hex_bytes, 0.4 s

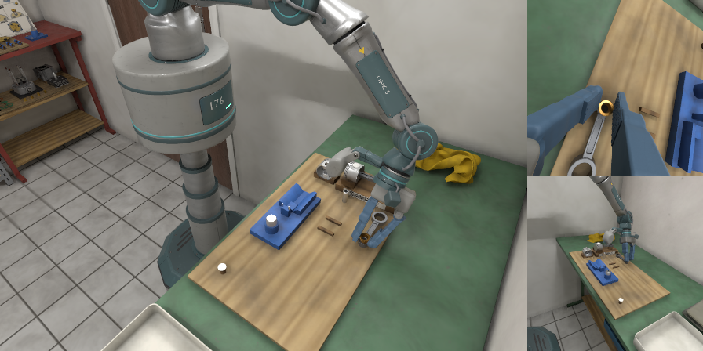R 197 630 509, -40 86 -32, -82 -17 55, 21. Camera 675, -3 65 76, 100 4 0

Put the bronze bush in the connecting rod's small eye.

7C57FF80980A9F8866FF5
